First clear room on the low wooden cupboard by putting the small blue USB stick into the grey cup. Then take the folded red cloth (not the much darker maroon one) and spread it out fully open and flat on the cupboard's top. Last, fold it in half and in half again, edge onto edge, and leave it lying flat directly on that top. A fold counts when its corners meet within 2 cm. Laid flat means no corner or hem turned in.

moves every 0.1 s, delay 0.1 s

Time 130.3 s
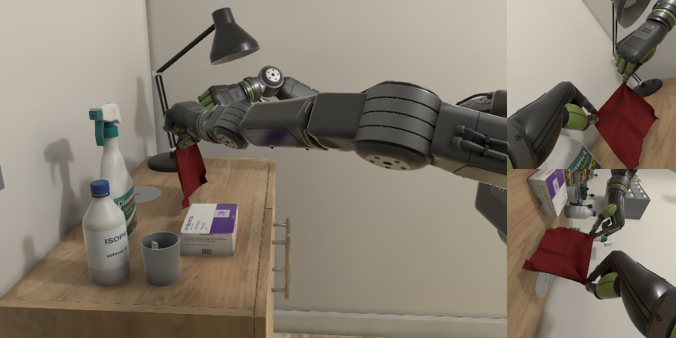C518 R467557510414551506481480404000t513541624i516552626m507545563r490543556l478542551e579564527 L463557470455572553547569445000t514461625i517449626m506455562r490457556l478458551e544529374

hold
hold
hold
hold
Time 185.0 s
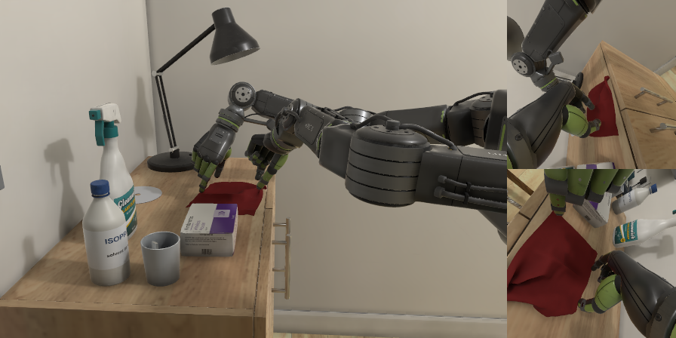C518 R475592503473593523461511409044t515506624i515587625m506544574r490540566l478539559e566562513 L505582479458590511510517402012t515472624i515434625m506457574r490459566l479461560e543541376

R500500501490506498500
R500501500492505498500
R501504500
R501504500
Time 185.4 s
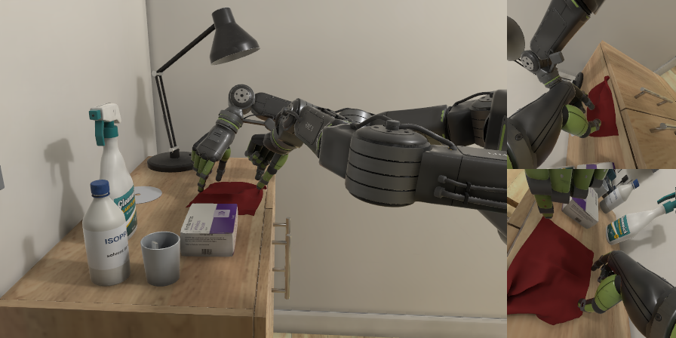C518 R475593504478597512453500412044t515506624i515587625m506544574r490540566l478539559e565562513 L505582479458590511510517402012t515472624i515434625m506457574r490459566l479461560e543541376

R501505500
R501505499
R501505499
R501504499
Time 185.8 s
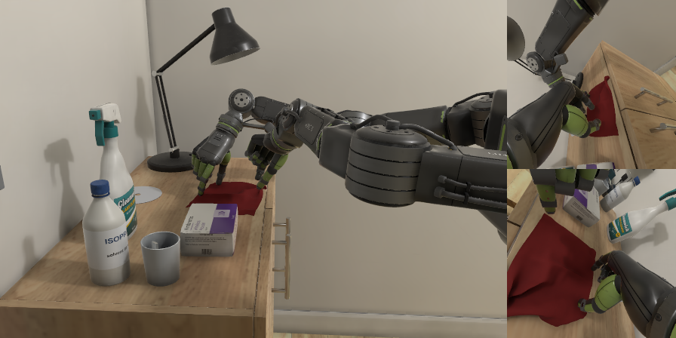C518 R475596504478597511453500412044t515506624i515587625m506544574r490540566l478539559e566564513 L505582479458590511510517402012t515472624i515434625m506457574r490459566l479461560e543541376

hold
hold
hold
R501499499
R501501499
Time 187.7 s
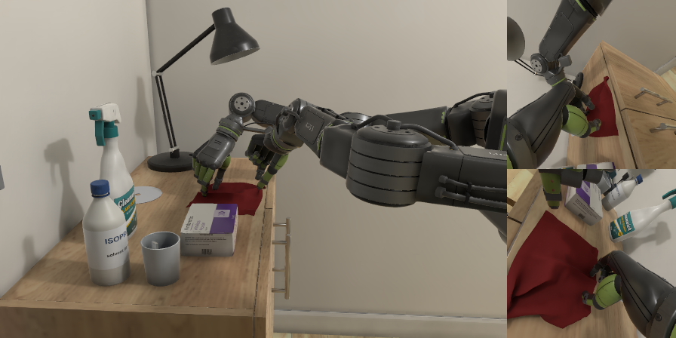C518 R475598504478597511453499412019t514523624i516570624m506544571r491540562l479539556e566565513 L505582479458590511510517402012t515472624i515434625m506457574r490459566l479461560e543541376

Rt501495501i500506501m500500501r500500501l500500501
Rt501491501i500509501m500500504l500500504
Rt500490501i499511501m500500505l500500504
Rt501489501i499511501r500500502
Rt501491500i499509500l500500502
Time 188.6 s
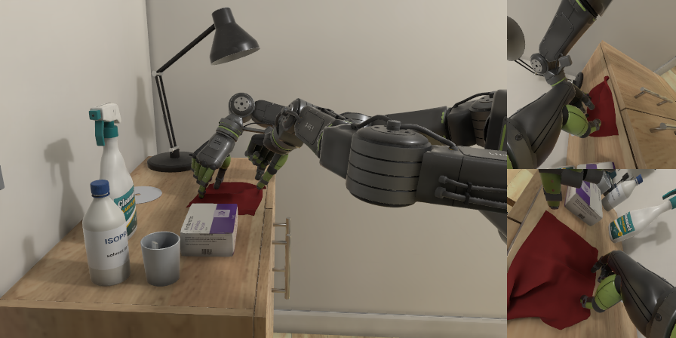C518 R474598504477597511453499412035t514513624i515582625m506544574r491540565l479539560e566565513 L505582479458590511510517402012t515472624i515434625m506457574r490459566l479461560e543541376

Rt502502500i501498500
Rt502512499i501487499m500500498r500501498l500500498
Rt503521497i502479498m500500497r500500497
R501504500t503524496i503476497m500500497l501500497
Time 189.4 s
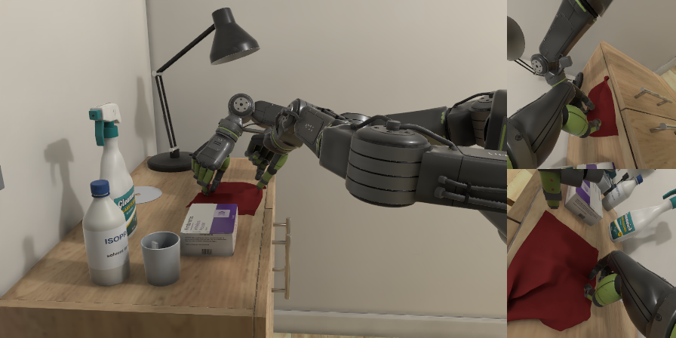C518 R474598503477597511453499412002t516536621i516562622m506544570r490540562l479540556e566565513 L505583479458590511510517402012t515472624i515434625m506457574r490459566l479461560e543541376

R501504501t500487502i499510502m500499503l501499503
Rt500485502i499512502m500499504r500500502l500499504
Rt500486502i499511502m500499503r500500502l500500502
Rt500488502i499511502m500500502r500500502l500500502
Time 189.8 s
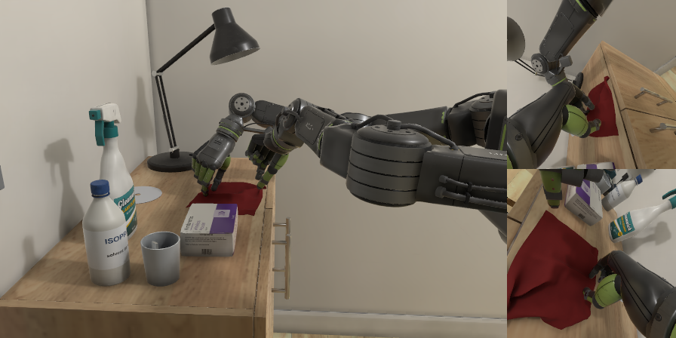C518 R475598504477597511453499412014t515527623i516567624m507543572r490540563l479539558e566565513 L505582479458590511510517402012t515472624i515434625m506457574r490459566l479461560e543541376

Rt501490502i499510502m500501502
Rt502492501i500509501r500501502
Rt502494501i500508501
hold
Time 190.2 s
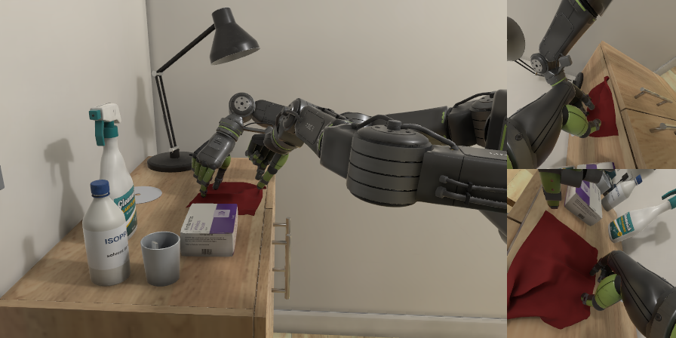C518 R474598504477597511453499412026t514518624i515575625m507544574r490540565l479539560e566565513 L505582479458590511510517402012t515472624i515434625m506457574r490459566l479461560e543541376

R502505500t503495501
Rt503496500
Ri500503500
Rt502502500i501497500
Rt501510499i501490499m500500498r500500498l500500498
R502504500t502516498i502484497m500500497r500500497
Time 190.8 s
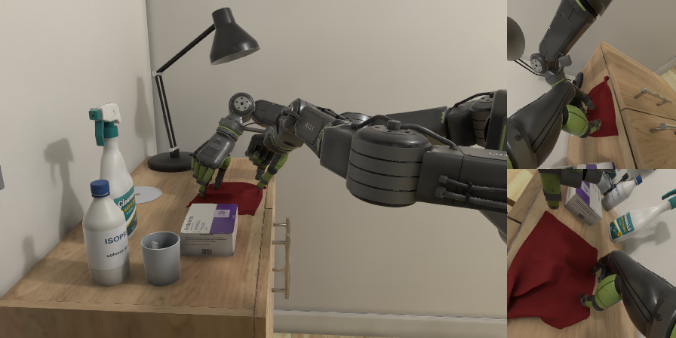C518 R474598504477597511453499412030t514516624i515578626m507544575r490540566l479539560e566565513 L505582479458590511510517402012t515472624i515434625m506457574r490459566l479461560e543541376

Rt502517497i502483497m500500497l501500497
R501503500t502513497i502487497m500500497r500500497l501501497
Rt502504500i500499500m500500497r500500497
Rt501501501i500500501m500500497r500500497l500500498
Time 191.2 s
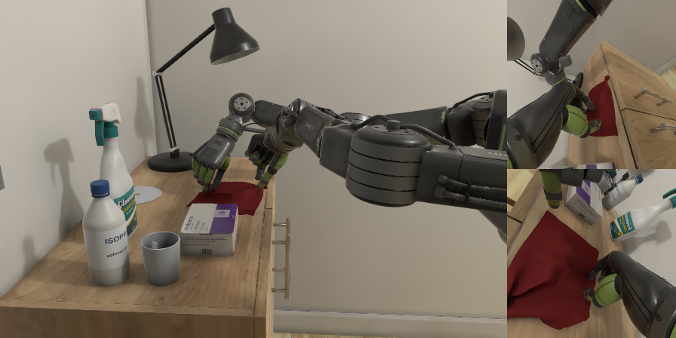C518 R474598504478597511453499412004t515533622i517561623m507544570r490540562l479540556e566565513 L505583479458590511510517402012t515472624i515434625m506457574r490459566l479461560e543541376

R502502499t500500501i499500501m500500497r500500497l500500498
Rt501503500i500497500m500500497l500500498
Rt501501500i500499500m500500497r500501497l500501498
R501503500t501502500i500498500m500500497l500501498
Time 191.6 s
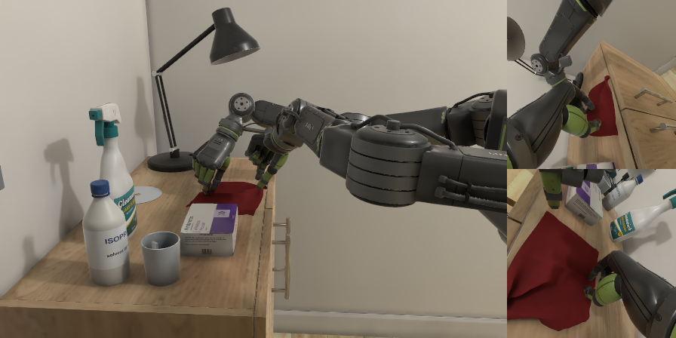C518 R475598504478597511453499412003t515534623i516560623m507544567r490540559l479540554e566565513 L505582479458590511510517402012t515472624i515434625m506457574r490459566l479461560e543541376

Rt501500501i500500501m500501498
Rt501503500i500497500r499501500
Rt501508498i501493498r499501500
Rt501510497i501491497m500500499r500501499l500501499
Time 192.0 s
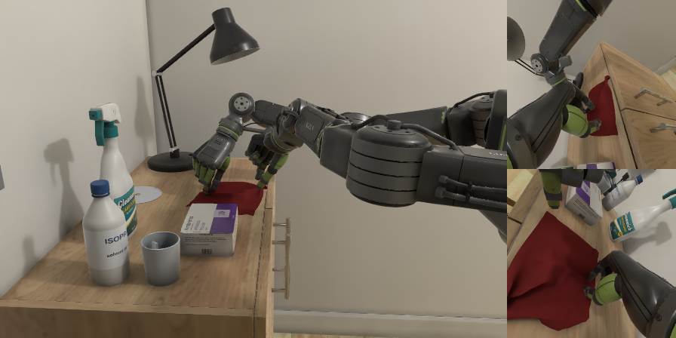C518 R475598504478597511453499412002t515534623i516559624m507545564r490542558l478541552e566565513 L505582479458590511510517402012t515472624i515434625m506457574r490459566l479461560e543541376

Ri501492498
Rr500501499
Rt501505499
Ri500496499
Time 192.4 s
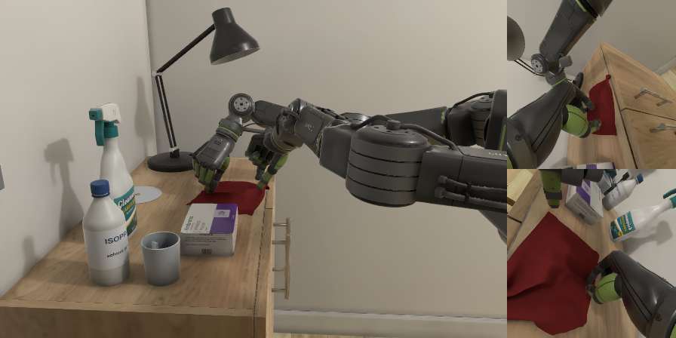C518 R474598504478597511453499412000t515541621i517552622m507545563r490543557l478542551e566565513 L505583479458590511510517402012t515472624i515434625m506457574r490459566l479461560e543541376

R502503499t501505499i501496499r500501499
Rt501506499
Ri501495498
hold
Rt502507498i501494498
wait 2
R501500500t502506498 L507497492
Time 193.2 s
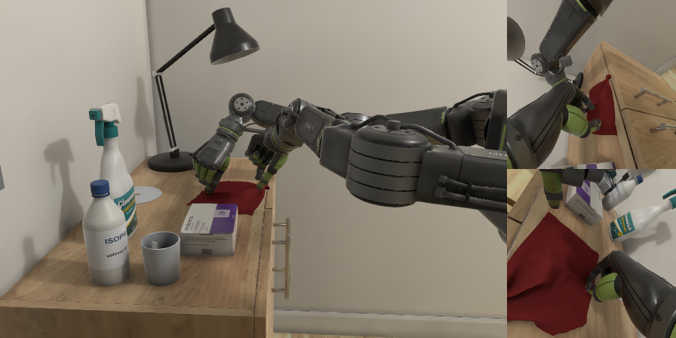C518 R475598504477597511453499412000t515542622i517552623m507545563r490543556l478542551e566565513 L505582479458590511510517402012t515472624i515434625m506457574r490459566l479461560e543541376

R501497500t501500500i500501500m500500502r500498503l500500501 L513496484
R502494498t500482502i498518502m499499507r500498507l500499504 L515495480
R503491496500501500500t500467503i498533503r500498506l501498505 L516495480
R503492496499502499500t500461502i498535503m500500504l500499504 L517495480
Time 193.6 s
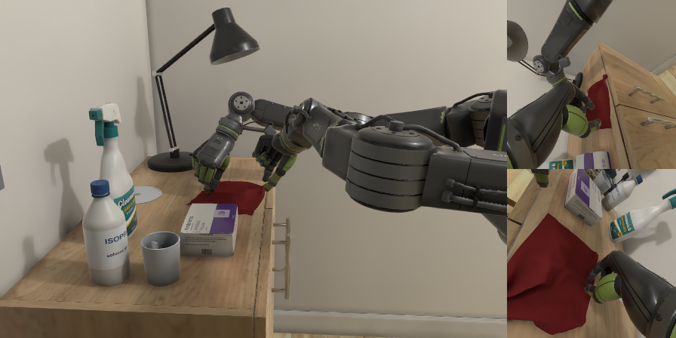C518 R475597503478597511453500412005t515533624i516562625m506544568r490541561l478541554e566565513 L510581473458590512510518402012t515472624i515434625m506457574r490459566l479461560e542540369

R503494495498503497500t500472500i499527500m500500502r500500502 L516497480
R503496493498504496500m500500505r500500502l500500502 L514499479503497498500
R504498492498505496500r500500502 L513500479507495496500
R504498491498505496500m500500503r500500502 L513501478508494495500e499510474
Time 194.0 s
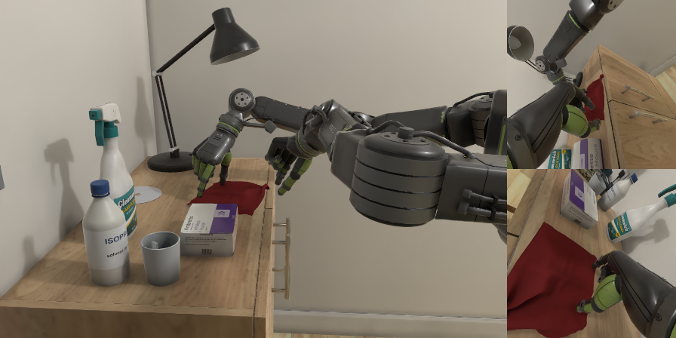C518 R476595501483598510448500414055t515499625i515595626m506543573r490541564l478540557e566564513 L516581464459590514514521403012t515472624i515434625m506457574r490459566l479461560e541540360

R505498492498504496500l500500501 L513502478507495496500e501509475
R504498492497504496500r500499501 L513502478507495496500
R505500493497504496500r500499501 L514503478506495496500
R503496493498504497500l501499501 L513500478506495497500
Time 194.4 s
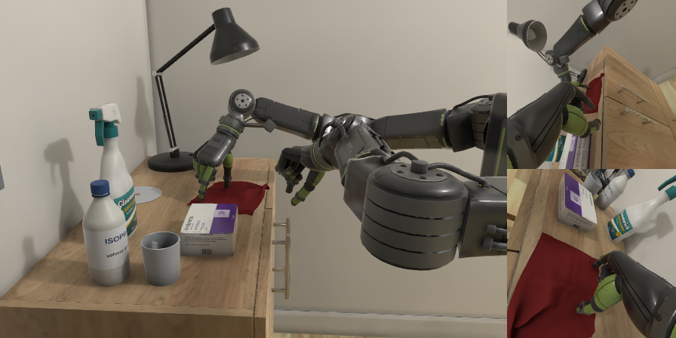C518 R478595498490599507443500418057t515498625i515596626m506544574r490540565l478540558e566566513 L522582455463590521523531408012t515472624i515434625m506457574r490459566l479461560e541545348

R503501494499503497500 L513503478506495496500
R502504495499502498500 L513503478507495496500
R502505497 L512502478507495496500
R502505498 L511502480506495497500
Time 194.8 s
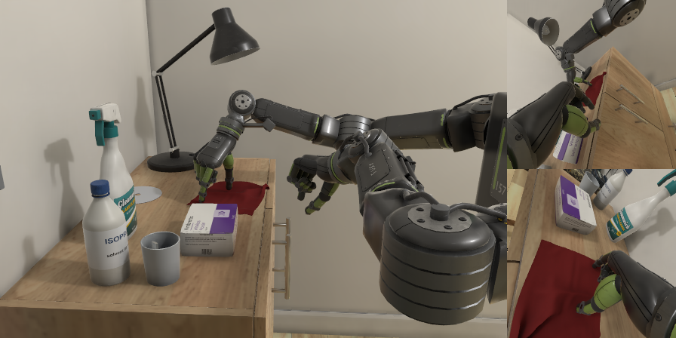C518 R479597496494600505439500420057t515498625i515596626m506544574r490540566l479539559e566566512 L528583446466590527532538413012t515472624i515434625m506457574r490459566l479461560e543552337

R501504499 L510501483505496497500
L507500490
R501500499
hold
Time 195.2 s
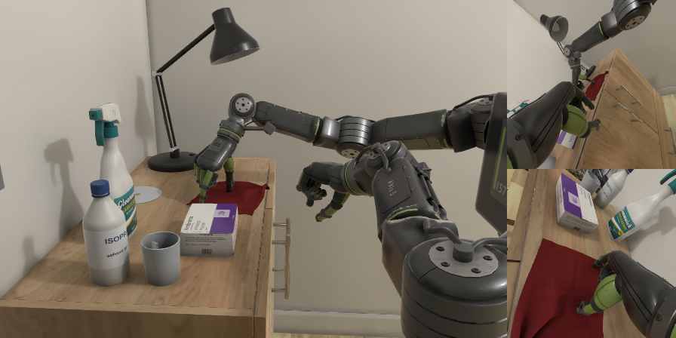C518 R479598496494600505439500420057t515498625i515596626m506544574r490540566l479539559e566567512 L531584441467589531537542417012t515472624i515434625m506457574r490459566l479461560e546557329

hold
Rt500498500i501501500
hold
R501501500
Ri500501500
hold
hold
R501502499t500498500i500502500
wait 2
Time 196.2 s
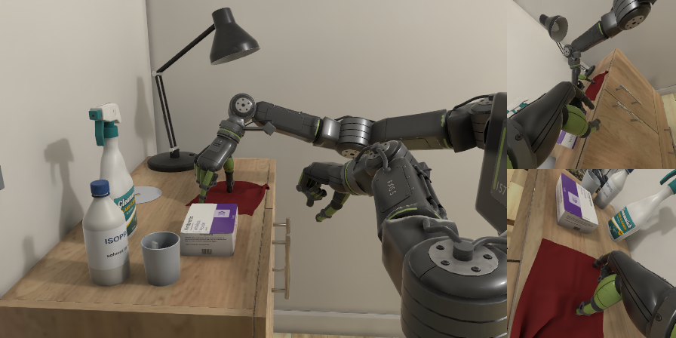C518 R479598495494600505439500420061t514495625i515599625m506544574r490540566l479539559e566567512 L531584441467589531537542417012t515472624i515434625m506457574r490459566l479461560e546557330

R501501500t501499499
Rt501502501i500497501
Rt501508502i500492502m500500498r500501498l500500499
Rt500512502i500488502m500500497r500500497l501500497
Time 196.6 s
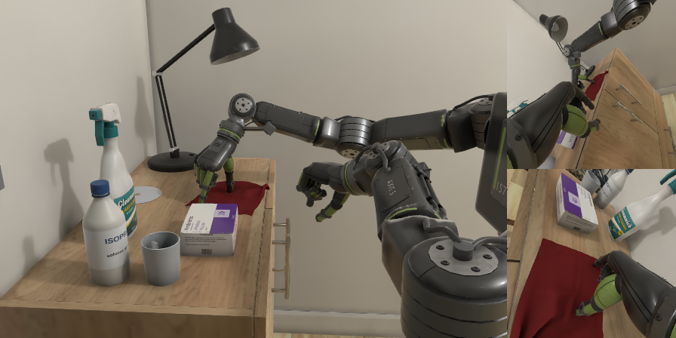C518 R479598496494600505440500420060t515495625i515598626m506544574r490540566l479539559e566567512 L531584441467589531537542417012t515472624i515434625m506457574r490459566l479461560e546557330

Rt501515502i501485502m500500497
Rt501519501i501482501m500500497r500500497l501500497
Rt501513500i501487500m500500497r500500497
Rt501505500i501494500m500500497r500500497l500500498
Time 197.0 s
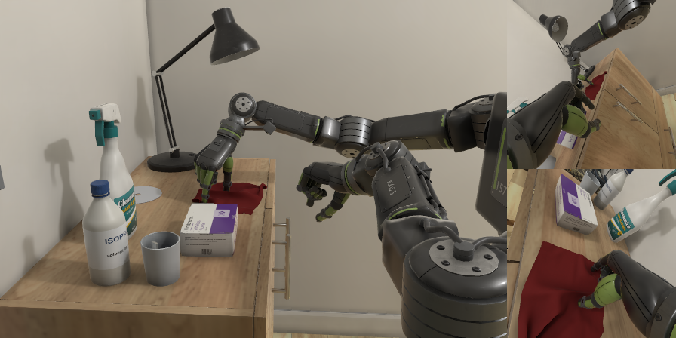C518 R479597495493600505440500420038t515511627i515584628m506544570r490540562l479539556e566567512 L531584441467589531537542417012t515472624i515434625m506457574r490459566l479461560e546557330

Rt501499499i501499499m500500497r500500497l500500498
Rt500495499i500503499m500500497l500500498
Rt500494499i500505499m500500497r500501497l500501498
R502503500501502500500t500496499i500503499m500500497r499501498
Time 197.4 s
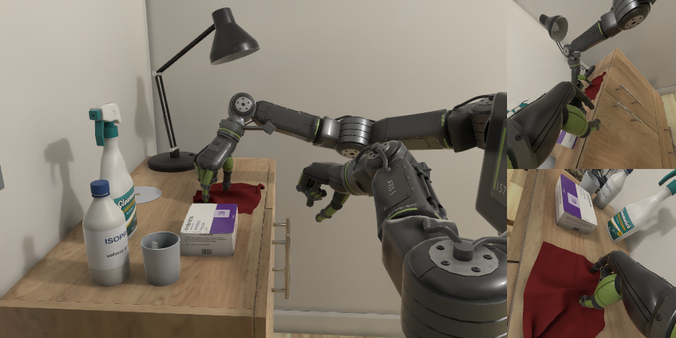C518 R479597495493600505439500420037t515511626i515582627m506544567r491540559l479539553e566567512 L531584441467589531537542417012t515472624i515434625m506457574r490459566l479461560e546557330

R502503500501504500500t500498499m500501499r499502500l500501500
R503502501501507499500m500500502r500501502l500500502
R503501502500509499500t501501499i500500499m500500504r500500503
R503501502500511500500m500500504r500499503l500499503
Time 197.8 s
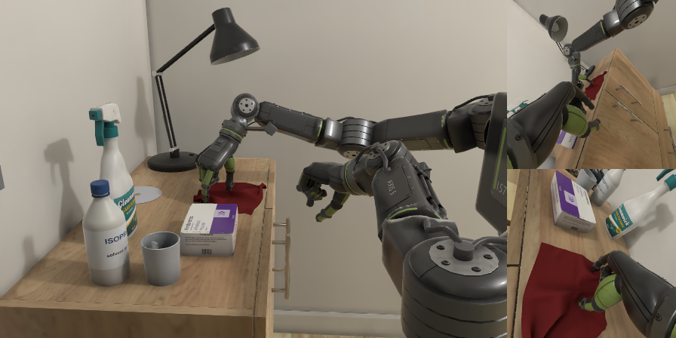C518 R479598496494600505434500425041t515508625i516585626m506544566r490541559l479540554e568569514 L531584441467589531537542417012t515472624i515434625m506457574r490459566l479461560e546557330

R504501503501513500500t500501500m500500504r500499503
R505501503501513499500t500501500i499498500l501500502
R505501502500513499500m500500502r500500502l501500502 L501499499
R505501502500514500500m500500502r500500502
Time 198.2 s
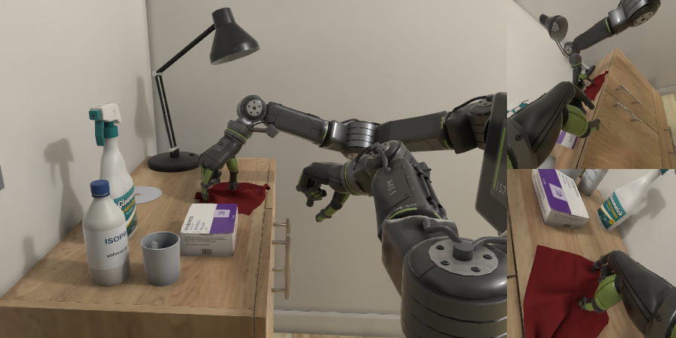C518 R481598497495600506421500438039t515510624i515585625m506544571r490540562l479540556e571571517 L531584441467589531537542417012t515472624i515434625m506457574r490459566l479461560e546557329

R505501503501514500500
R506502503501514500500t501500500l500500501
R506501503500514500500m500500501r500500501
R506501503500514499500
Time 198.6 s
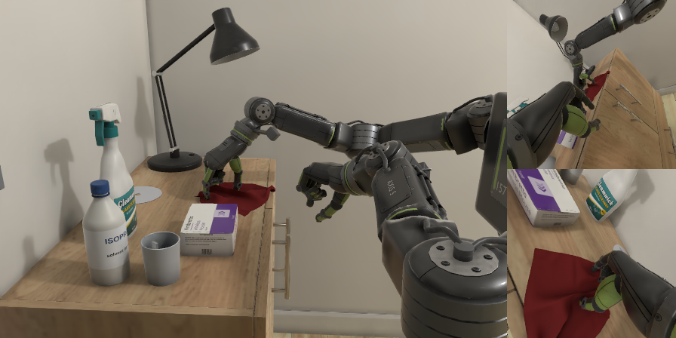C518 R482598498496600507410499456038t514511624i515584625m506544572r490540564l479539558e575573520 L531584441467589531537542417012t515472624i515434625m506457574r490459566l479461560e546557329

R506502503500514499500t501500500i500498500
R506502503501513500500
R507501503501513500500
R508501502500514499500
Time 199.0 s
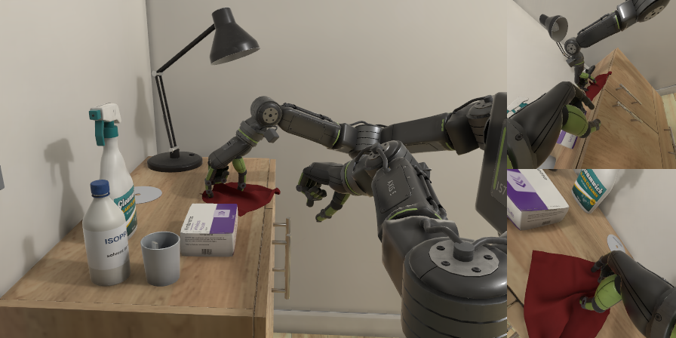C518 R485598500497600508403499475036t514512624i515583625m506544573r490540565l479539558e577574522 L531584441467589531537542417012t515472624i515434625m506457574r490459566l479461560e546557329

R508501502500514499500
R507502503501514499500
R507501503501514499500
R508502502500514500500
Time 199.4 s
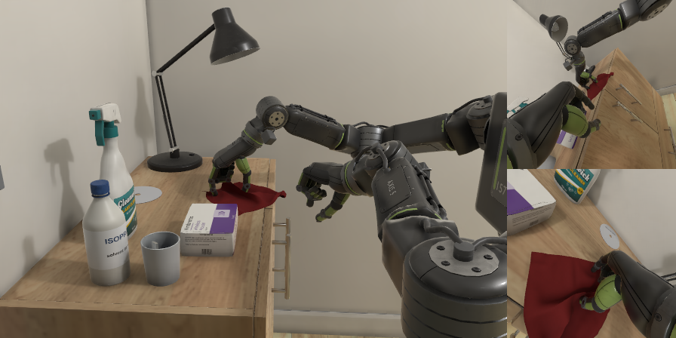C518 R487598501499600508400500495037t515512624i515583625m506544573r490540565l479539558e579575523 L531584441467589531537542417012t515472624i515434625m506457574r490459566l479461560e546557329

R509502502500514500500
R509502502500514499500i500498500
R509501502500514499500t501499500
R509501501501513499500
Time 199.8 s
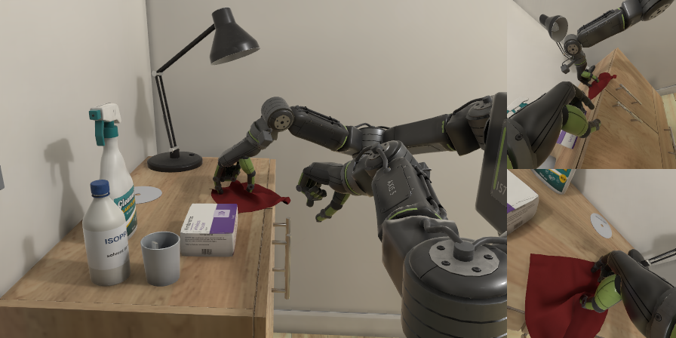C518 R490598502501600508401499516035t515513624i515583625m506544573r490540565l479539558e580576523 L531584441467589531537542417012t515472624i515434625m506457574r490459566l479461560e546557329

R509502501501513499500
R509501501500514499500
R509501501500514499500
R508502501500513500500
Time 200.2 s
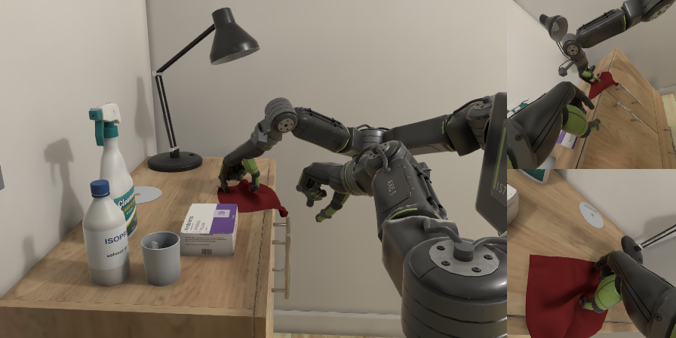C518 R494598503503600508406500535035t515513624i515582625m506544573r490540565l479539558e580576523 L531584441467589531537542417012t515472624i515434625m506457574r490459566l479461560e546557329

R508502501500511499500
R508501500501509499500i500498501
R506502500501508499500t500499501
R504502499500505499500
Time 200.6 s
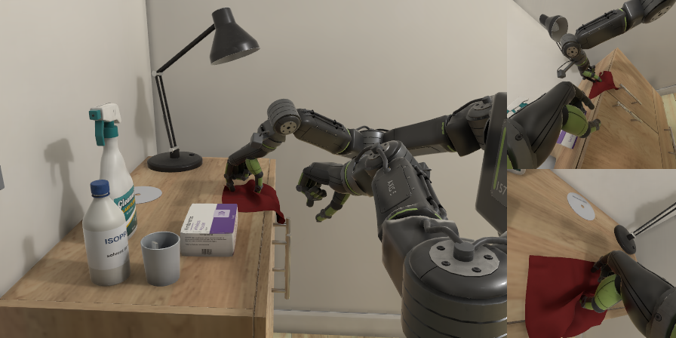C518 R496598503503600508413499549035t515513624i515582626m506544573r490540565l479539558e579577522 L531584441467589531537542417012t515472624i515434625m506457574r490459566l479461560e546557329

Ri500498500
R502502500
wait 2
R502502500500502500500l500500501
R503502501499504500500t499498500i500499500m500500501r500500501
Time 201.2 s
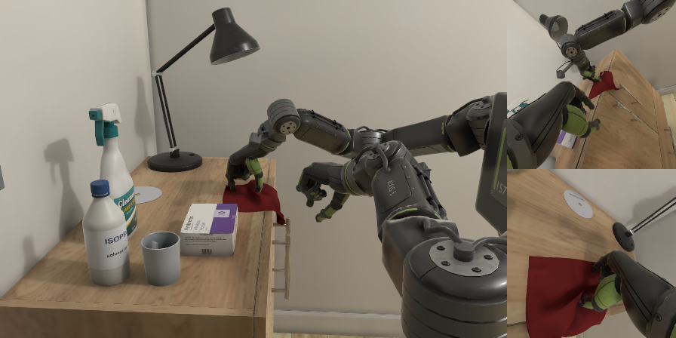C518 R497597503504600507414500551034t515514625i515582626m506544573r490540565l479539558e579577521 L531584441467589531537542417012t515472624i515434625m506457574r490459566l479461560e546557329

R503502502498507501500t499494500i500505500
R503501503498509501500t500497500i500501500m500500501
R503501504498509501500t500491500i500509500
R503501505499510501500t500495500i500504500
